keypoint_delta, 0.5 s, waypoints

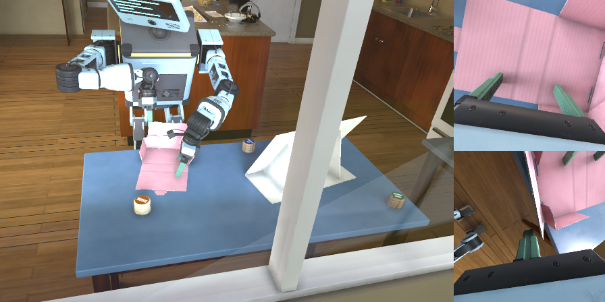R -266 807 1462, 8 93 -34, 3 -35 -94, 0. L -121 866 1251, -34 94 -1, -4 0 100, 104. Base. Camera 882, 4 53 85, 100 -8 0

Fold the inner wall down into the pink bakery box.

R553502508486495483486492485 L498508500500500504501500495 B500500500
